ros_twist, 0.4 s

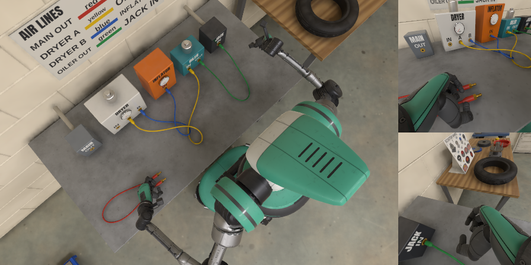R 483 -427 163, 58 24 -78, 0 -96 -29, 13, tips 17 27 106, 17 67 108, 6 43 74, -10 40 66, -21 39 59. L 310 377 27, -6 -52 -85, -99 11 0, 13, tips 17 -27 106, 17 -67 108, 6 -43 75, -10 -40 66, -21 -39 60. Base. Camera 128 291 1347, 17 -17 -97, -69 -72 1

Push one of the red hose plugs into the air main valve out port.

right_twist: {linear: {x: 0.000, y: 0.000, z: 0.000}, angular: {x: 0.00, y: 0.00, z: 0.00}}
right_gripper: {position: 0.013}
right_thumb: {thumb_x: 0.000, thumb_y: 0.000, thumb_z: 0.000}
right_index: {index_x: 0.000, index_y: 0.000, index_z: 0.000}
right_middle: {middle_x: 0.000, middle_y: 0.000, middle_z: 0.000}
right_ring: {ring_x: 0.000, ring_y: 0.000, ring_z: 0.000}
right_little: {little_x: 0.000, little_y: 0.000, little_z: 0.000}
left_twist: {linear: {x: -0.007, y: -0.023, z: -0.037}, angular: {x: 0.00, y: 0.00, z: 0.00}}
left_gripper: {position: 0.013}
left_thumb: {thumb_x: 0.000, thumb_y: 0.000, thumb_z: 0.000}
left_index: {index_x: 0.000, index_y: 0.000, index_z: 0.000}
left_middle: {middle_x: 0.000, middle_y: 0.000, middle_z: 0.000}
left_ring: {ring_x: 0.000, ring_y: 0.000, ring_z: 0.000}
left_little: {little_x: 0.000, little_y: 0.000, little_z: 0.000}
cmd_vel: {linear: {x: 0.000, y: 0.000}, angular: {z: 0.000}}
